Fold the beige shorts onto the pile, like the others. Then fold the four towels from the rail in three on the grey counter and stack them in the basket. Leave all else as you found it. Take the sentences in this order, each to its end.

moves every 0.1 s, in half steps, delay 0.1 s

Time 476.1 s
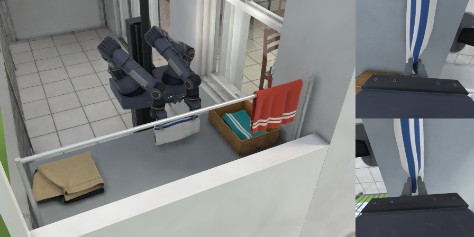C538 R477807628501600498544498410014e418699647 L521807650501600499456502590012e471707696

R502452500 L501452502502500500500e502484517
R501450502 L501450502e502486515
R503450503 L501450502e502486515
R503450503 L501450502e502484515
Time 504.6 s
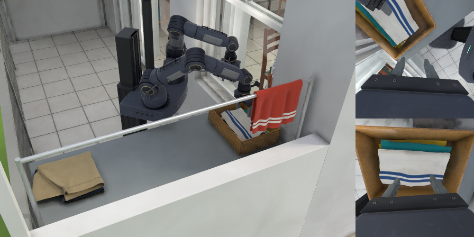C538 R591802658509599505555499417081e521707632 L574781703500600501405499532050e500697705

R456462477496476505500 L507502492
R459468478496478505494 L506504494
R460470479496478505500 L508502493
R461472481498476504494 L508502491
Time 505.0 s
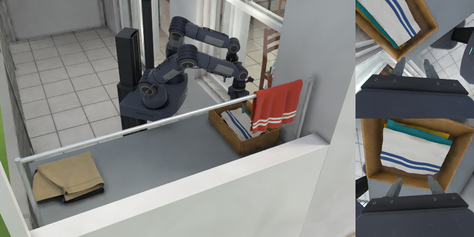C538 R581793651505600502571498429069e510700627 L576782701500600501405499532050e502699703

R461474481497474502500 L507504489
R462476483497474502495 L507504489
R465478483499474503500 L507502489
R468482484499474503495 L507502492
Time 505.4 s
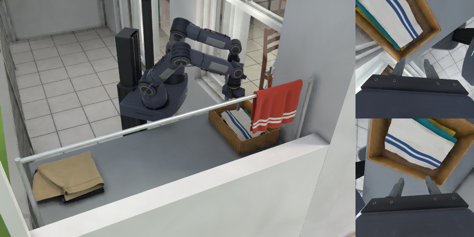C538 R573788647503600501583498444058e502697624 L578783698500600501405499532050e504700702

R469484486499474503500 L507504492
R470488488499476503497 L508504491
R475490489498478501500 L507502492
R479494491498482501500 L505502493
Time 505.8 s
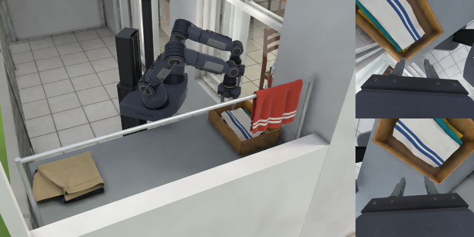C538 R566785643501600501592499461050e496695622 L580784696500600501405499532050e506701701

R486496496498490501500 L502500496
Le500506493
hold
R498498501500500500500
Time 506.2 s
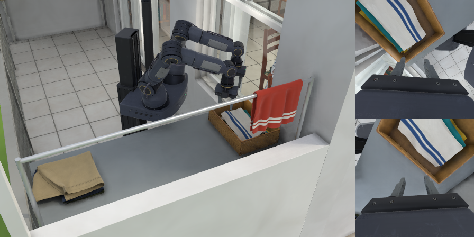C538 R564785642501600500595499468050e495694622 L581784695500600501405499532050e506702700

hold
R499498503
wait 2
B500500498
B500501490
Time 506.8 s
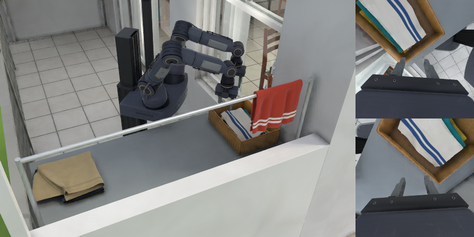C538 R564785642501600500595499468050e495694622 L581784694500600501405499532050e506702700

B501502478
B501503467
B501504457
B501505448
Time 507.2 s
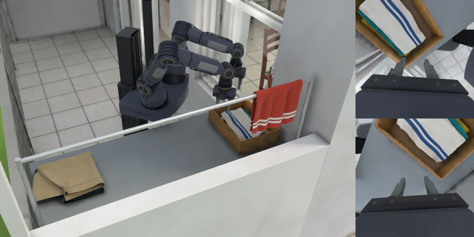C538 R559785635501600500592499461050e487694621 L579785687500600501408499539050e505702698

B501506438
B501506433
B502506426
B502507422
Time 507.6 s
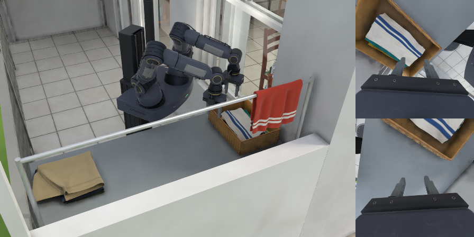C538 R543785622501600500583499444050e468694621 L573784668500600501417499556050e502702692

B502507422
B502507422
B501507423
B501507429
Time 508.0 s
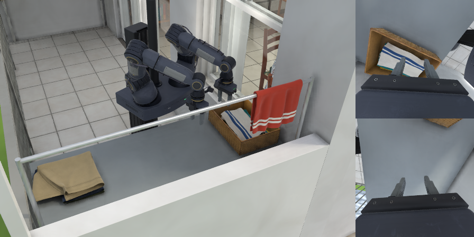C538 R523785610501600500569499428050e452694624 L561784649500600501430499572050e498702688

B502506432
B502505440
B501505447
B500504457
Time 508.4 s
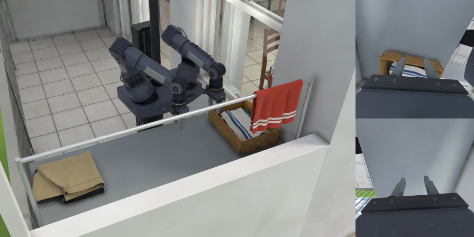C538 R499785602501600500552499414050e432694633 L546785632500600501448499585050e492702684

B500503469
B501502479
hold
hold
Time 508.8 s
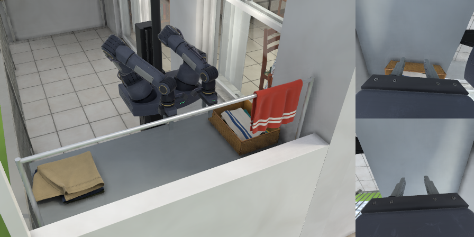C538 R490785601501600500544499410050e427694636 L539784627500600501455500589050e490702683

hold
hold
hold
hold
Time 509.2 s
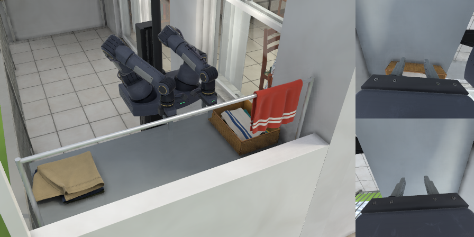C538 R490785601501600500544499410050e427694636 L539784627500600501455500589050e490702683

R520498503495500495500 L518498501495500495500
R539496502488500491500 L537498502488500491500
R549496503485498488500 L547496502485500488500
R551496503485498488500 L552496499483500487500
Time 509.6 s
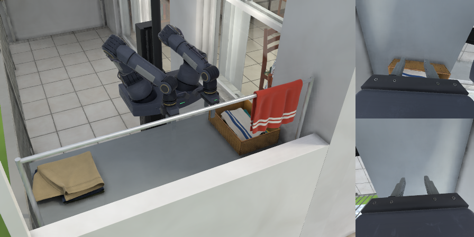C538 R495785601505600494544493411050e428694636 L544784627505600495455506589050e490701684

R553494502483500485500 L554496498483498485500e501498502
R556494500481500485500 L556496498481498485500e500498500
R556494500481498485500 L556496500481498485500e503494503
R558494501481498485500 L556496498479498484500e512492503
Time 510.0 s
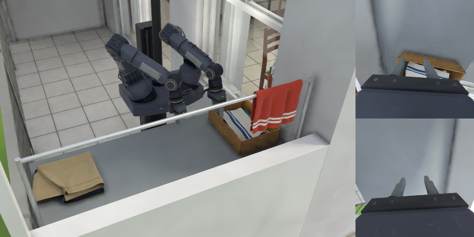C538 R508784601517596480543475413050e432692637 L557784626517597481456525586050e491699685

R558496501479498484500 L559494497479498484500e514490504
R560494500477498484500 L561494498478498482500e517488505
R560492500477498484500 L559494497478498482500e523484506
R560492500476498481500 L559494497476498483500e531480506
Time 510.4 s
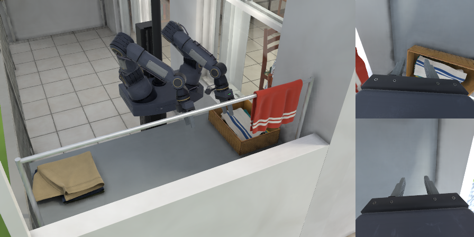C538 R520783600527591467541459419050e437692638 L568783625528591468459541581050e494698686

R558494499476496481500 L557494497476498483500
R558494499476496483500 L557494497476498481500
R557492497476498483500 L557496497476498483500
R555492496476498483500 L556500498476496483500
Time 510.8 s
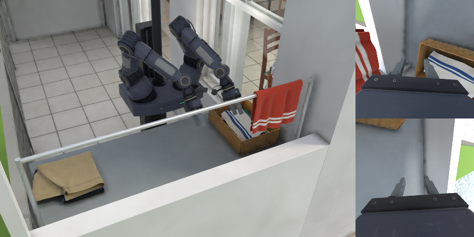C538 R534782599540577451535438430050e448691641 L582782623540578451466562570050e509689690

R544494497479496486500 L547506504483494487500
R535494499483496487500 L534492503485496488500
R527494499486498490500 L528484497485498488500
R527496499486498490500 L531480494483498487500
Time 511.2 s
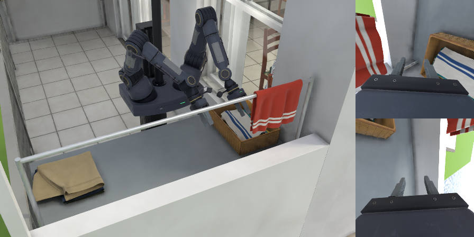C538 R542781599548566443530426440050e454692642 L591782623549567443470574561050e541683703

R538494496479496486500 L537490493479496486500
R547492494474494483500 L547490494474496483500
R553490496474494483500 L551490495472496482500e564526494
R549490494474496483500 L547490494471496484500e553526487
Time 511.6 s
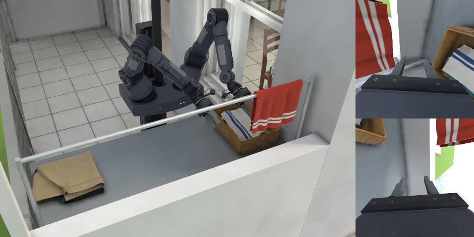C538 R552780597557550435523414454050e461697638 L601780621558549435478586546050e555686704

R547490496472496482500 L543490495471496484500e543528478
R543490495471494484500 L541490494473496485500e536530474
R539490494471494484500 L539492494473496485500e535534470
R537490493473496485500e542536490 L537490493473496485500
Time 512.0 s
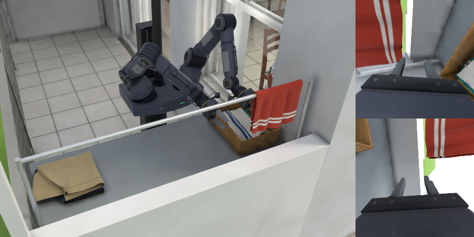C538 R561778596564531429515405472050e468703635 L610778620564531429486595528050e562691701

R533492494473496485500 L535490495473496485500
R530490496473496486500 L530490496473496486500
R528492495473496486500 L528492495473496486500
R528492495473496486500 L528492495473496486500
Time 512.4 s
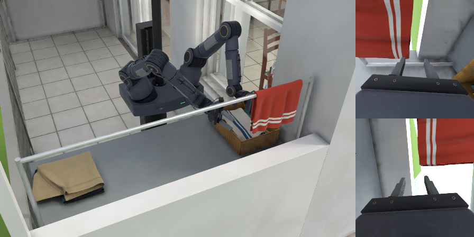C538 R569776595568509427505400492050e477711633 L617776619568509427495600508050e568698694

R524494494474498487500 L524494494474498487500
R522494496476498487500 L522494496476498487500
R521496497476496487500 L521494497476496487500
R519494497476496489500 L518494496476496489500
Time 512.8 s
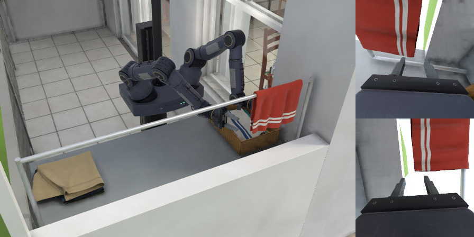C538 R575776593569489429495401510050e484720632 L623776617569489429505599489050e573708687

R518496496478498490500 L518496496478498490500
R515496498480498490500 L515494498480498489500
R513496499480496490500 L513494499480496490500
R509496496482496491500 L511496497482496491500
